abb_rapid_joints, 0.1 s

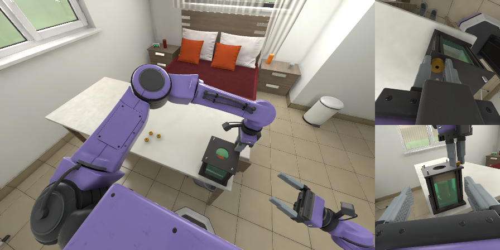R joints 124 112 23 121 151 65 -136, 356 -227 189, 28 96 4, 96 -28 0, 94. L joints 113 1 65 81 -38 -85 15, 475 -66 190, 0 1 -100, -99 -17 0, 25. Torso joints 759. Base. Camera 120 30 689, 58 25 -77, 40 -92 0
T_ROB_R: MoveAbsJ [124.1,111.6,23.5,121.1,151.1,65.2,-135.8], vmax, fine, tool0;
T_ROB_R: g_MoveTo 94.0;
T_ROB_L: MoveAbsJ [112.8,1.0,64.6,81.2,-37.5,-85.0,14.7], vmax, fine, tool0;
T_ROB_L: g_MoveTo 25.0;
Set_torso [758.6];
Set_base [0.0,0.0,0.0];

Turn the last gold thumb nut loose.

T_ROB_L: MoveAbsJ [114.1,0.4,63.1,81.1,-36.0,-83.8,20.0], vmax, fine, tool0;
T_ROB_L: g_MoveTo 22.0;
Set_base [0.2,-0.1,0.0];
